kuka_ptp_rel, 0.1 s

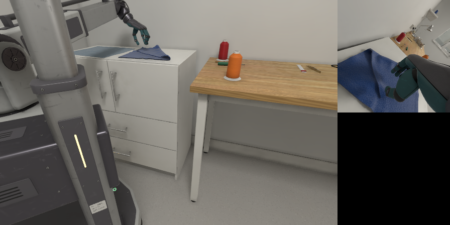R joints 39 100 274 -41 -96 81, 568 -572 860, -5 -5 -100, -58 -81 6, 40, tips 15 20 122, 21 76 124, 4 75 123, -12 75 119, -28 77 107. Torso joints 422. Camera -556 -218 1013, 79 -37 -49, -43 -90 -1

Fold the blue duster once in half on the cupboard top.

PTP_REL {A1 0.18, A2 -0.12, A3 2.1, A4 0.99, A5 0.02, A6 0.66}
GRIP(40.5)
